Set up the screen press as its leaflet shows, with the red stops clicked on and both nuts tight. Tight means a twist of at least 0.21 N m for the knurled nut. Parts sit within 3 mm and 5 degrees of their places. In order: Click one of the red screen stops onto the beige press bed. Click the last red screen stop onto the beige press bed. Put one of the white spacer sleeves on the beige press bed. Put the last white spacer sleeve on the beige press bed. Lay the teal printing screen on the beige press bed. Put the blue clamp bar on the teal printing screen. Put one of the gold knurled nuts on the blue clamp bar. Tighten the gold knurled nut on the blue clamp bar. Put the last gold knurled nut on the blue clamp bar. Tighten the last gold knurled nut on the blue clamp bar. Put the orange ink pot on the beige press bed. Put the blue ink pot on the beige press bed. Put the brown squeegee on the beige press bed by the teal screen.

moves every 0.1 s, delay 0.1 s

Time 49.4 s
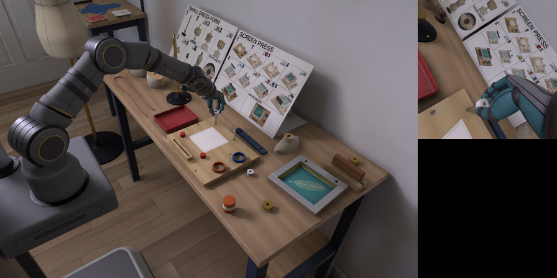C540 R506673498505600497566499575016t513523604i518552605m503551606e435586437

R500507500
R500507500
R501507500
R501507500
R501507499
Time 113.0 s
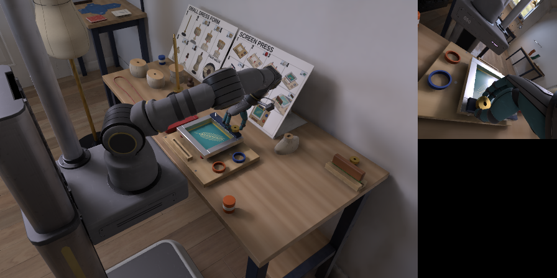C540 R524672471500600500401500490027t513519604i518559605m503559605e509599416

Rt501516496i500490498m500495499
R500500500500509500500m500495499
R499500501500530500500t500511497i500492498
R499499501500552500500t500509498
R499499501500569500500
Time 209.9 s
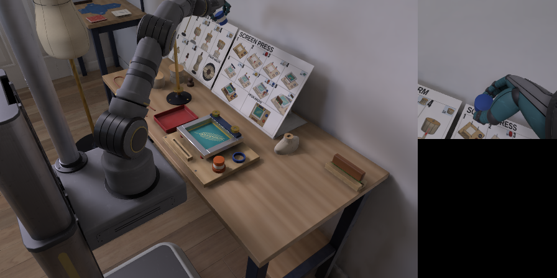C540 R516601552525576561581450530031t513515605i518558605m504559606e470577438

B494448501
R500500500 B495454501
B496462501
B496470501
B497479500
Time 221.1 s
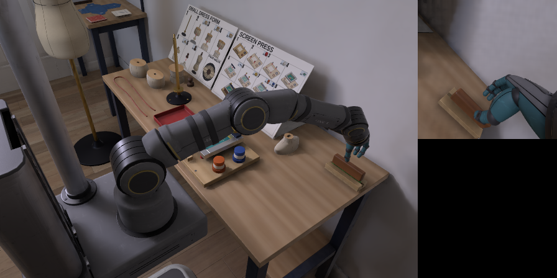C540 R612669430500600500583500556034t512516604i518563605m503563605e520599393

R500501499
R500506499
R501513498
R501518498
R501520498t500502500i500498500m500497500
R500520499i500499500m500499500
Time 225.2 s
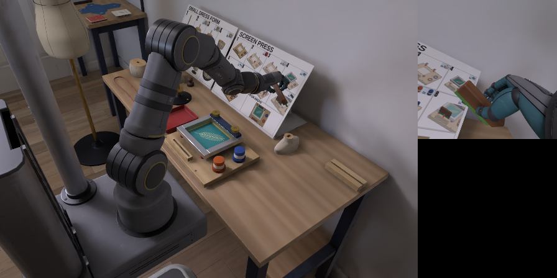C540 R549635480539578548585449514014t513525604i518551605m503551605e480563398

R424509504498491507500
R424512498494491508500
R425515493491491509500
R427516487488491510500
R430517483485491511500
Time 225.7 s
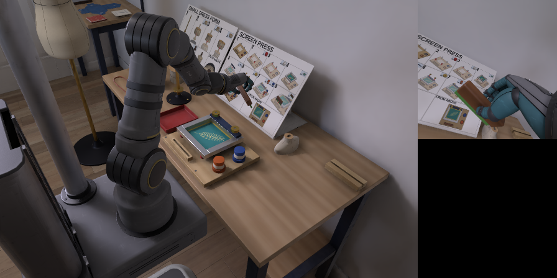C540 R520640480526585547587459527014t513525604i518551605m503551605e471558393

R432520479482491511500
R433523475480492511500
R435529471479492511500
R438533468478492510500
R440537466478492509500i500497500
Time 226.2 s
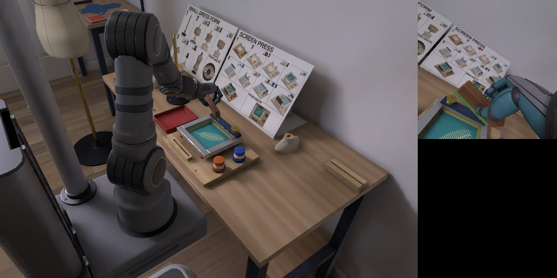C540 R496648471511595529588477542014t513525604i518551605m503551605e465556387

R444542467478492507500
R452548471480492506500
R462551478482493505500
R476539486487495503500
R488524492
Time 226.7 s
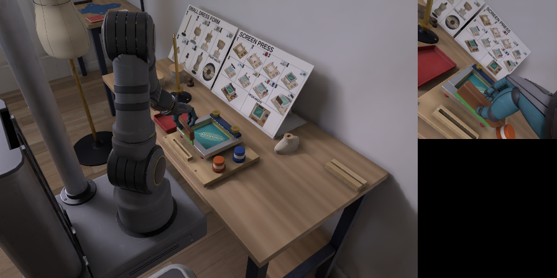C540 R477665460502600505584496554014t513525604i518552606m503551605e465558394

hold
hold
hold
hold
hold
hold
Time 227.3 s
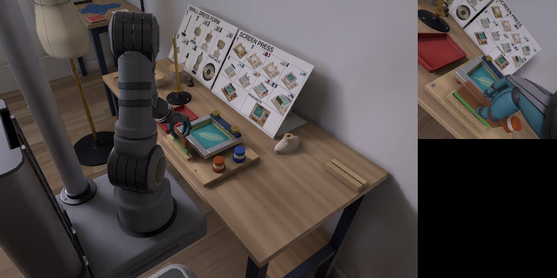C540 R475669458501600500583499555014t513525604i518552606m503551605e465559396

R502499500
hold
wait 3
R502500499504499502500
R504500498509498504500
R504501497512497505500
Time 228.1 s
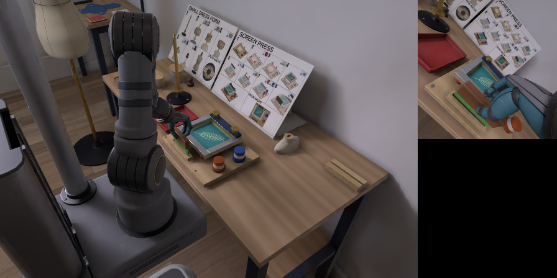C540 R475669459499600505583498556014t513525604i518552606m503551605e465558396

R503502497
R501504498
R500503498
R500503498
R500501498
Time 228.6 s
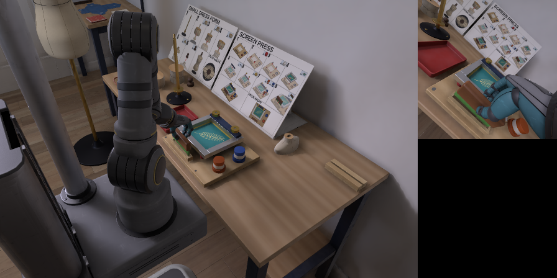C540 R475671458496599511582497557014t513525604i518552606m503551605e465558395

R500501498
R501501499
R502501498
R503502497
R504502497
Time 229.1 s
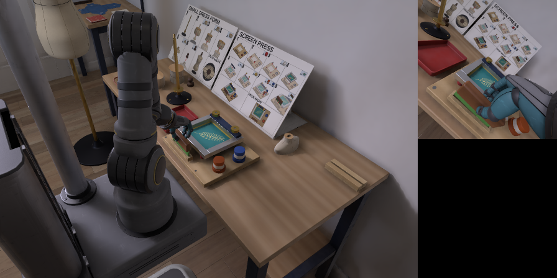C540 R475671457496599511582497557014t513525604i518552606m503551605e465558395

R503503498
R502504500499500500500t500506499i500496498m501496498
R500504502497500498500
R499505503495500497500
R499506503495500497500
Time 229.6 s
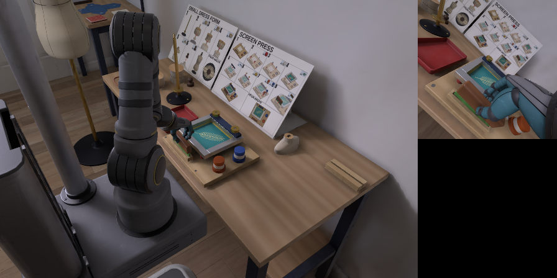C540 R476673458497600509582497558014t513524605i518551605m504551605e466559397

R499507502496500497500
R499507502
hold
R500503501
hold
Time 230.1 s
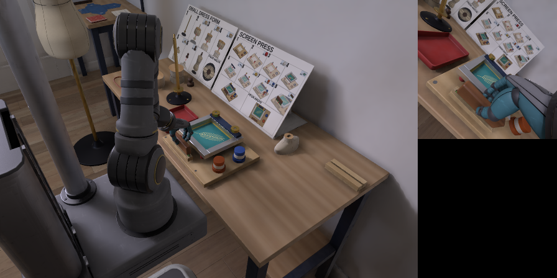C540 R475675458500600505582497558014t513524605i518551605m504551605e466561400

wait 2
Rt501505499i500498500m500498499
Rt500501500i500499500m500499500
Rt500499500i500501500m500501500
Rt500498500i500501500m500501500
Rt500498500i500502500m500502500
Rt500498500i500503500m500503500
Rt500495500i500507500m500507500
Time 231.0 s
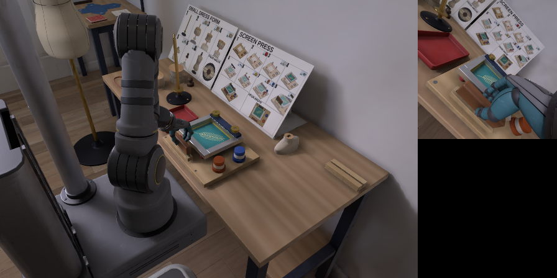C540 R475675458500600505582497558019t513522605i518553605m504553605e466561401

Rt500494500i500508500m500509500
Ri500507500
hold
hold
hold
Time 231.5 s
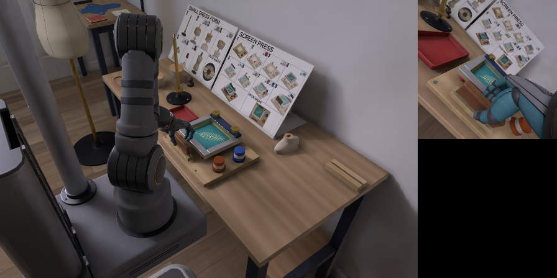C540 R475675458500600505582497558034t513516605i518562605m504562605e466561401

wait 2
R501499500
R501497500
R501493500
R501480500
R501467501t500498500i500503500m500503500
R501453501t500496500i500505500m500505500
R501446500t500498500i500502500m500502500
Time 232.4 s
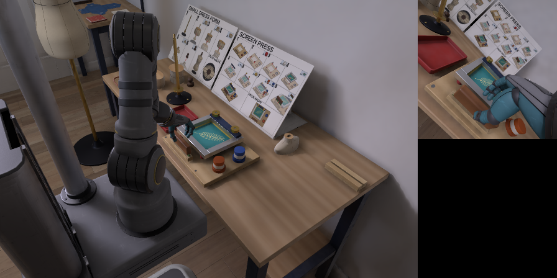C540 R475668459500600505582497558038t512514605i518565605m504565605e464558393

R501441500t500494500i500506500m500506500
R500441500
R499447500
R499456499
R499471499
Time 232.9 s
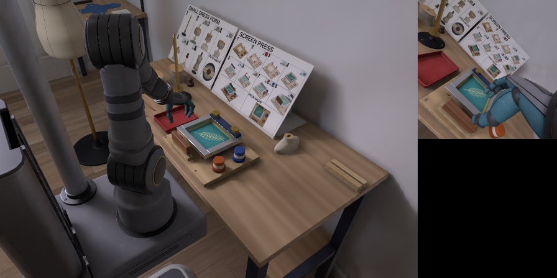C540 R475647459500600505582497558049t512509605i518570605m504570605e460553376

hold
hold
hold
hold
hold
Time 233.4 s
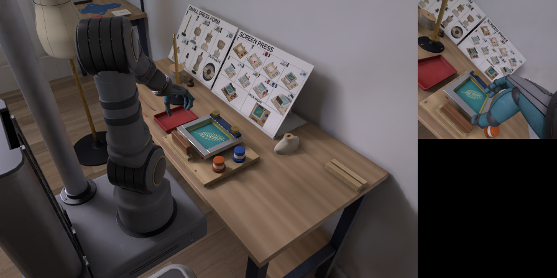C540 R475643459500600505582497558049t512509605i518570605m504570605e459553373

hold
hold
hold
hold
hold
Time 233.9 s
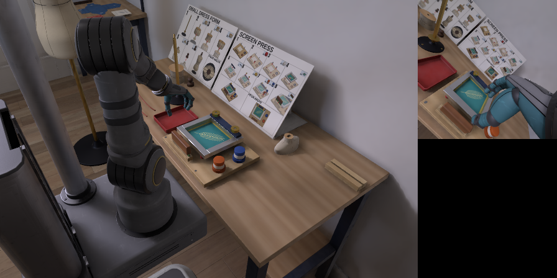C540 R475643459500600505582497558049t512509605i518570605m504570605e459553373

done
